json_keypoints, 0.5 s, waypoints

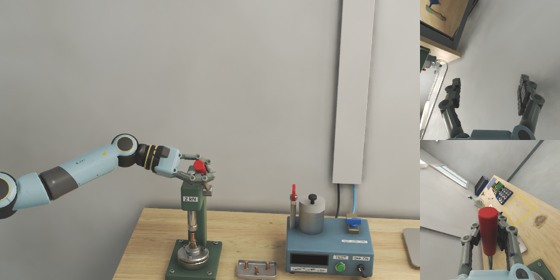R 601 -736 355, 69 -68 -25, -59 -33 -74, 0. L 289 171 160, 81 -20 -54, 11 97 -21, 104. Camera -383 -1981 1084, 57 73 -37, 78 -62 -1
{"right": {"points": [517.9, -654.4, 384.9, 607.1, -732.1, 362.5, 595.2, -738.9, 347.6]}, "left": {"points": [191.7, 195.8, 225.5, 296.1, 231.5, 147.6, 282.8, 110.9, 173.1]}}

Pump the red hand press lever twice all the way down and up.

{"right": {"points": [603.4, -557.6, 448.2, 682.8, -645.3, 425.4, 666.3, -656.7, 421.4]}, "left": {"points": [190.0, 197.6, 225.0, 294.6, 233.1, 147.3, 281.2, 112.5, 173.0]}}
